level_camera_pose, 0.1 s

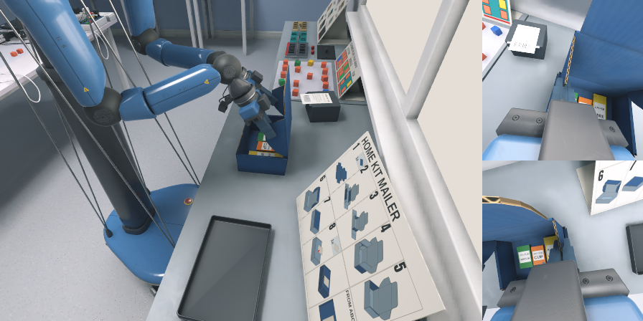R 64 513 681, 51 85 -10, -19 0 -98, 7. L 88 527 888, 79 61 -6, -7 -1 -100, 2. Base. Camera 675, -3 67 74, 100 4 0
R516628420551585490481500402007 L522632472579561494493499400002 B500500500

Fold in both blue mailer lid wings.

R512631420564576489481501402006 L519634472588548494494498400000
